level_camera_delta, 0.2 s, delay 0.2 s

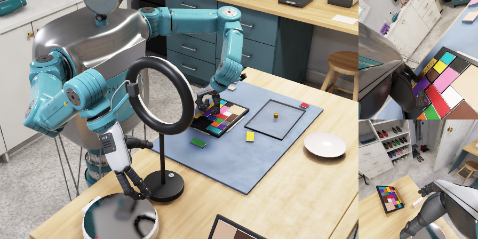R -79 681 799, 56 75 34, -5 44 -90, 96, tips 15 -12 123, 21 106 124, 4 106 125. L 96 986 1468, 2 98 -18, 77 -13 -62, 13, tips 18 -27 107, 17 -64 108, 7 -44 63. Base. Camera 1010, -1 57 82, 100 1 0

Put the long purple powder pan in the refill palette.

R500500500 L500504502509500511499t500501500i500499500m500500500 B500500500
